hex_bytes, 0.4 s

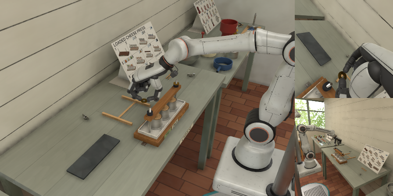R -15 739 1064, -5 100 1, -99 -5 15, 10, tips 25 44 155, 25 86 157, 9 64 89, -15 61 79, -31 59 72. Camera 1772, 0 56 83, 100 0 0

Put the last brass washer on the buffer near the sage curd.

89A6D38157FD804810FFF800800800800800800800800800800800800800800800
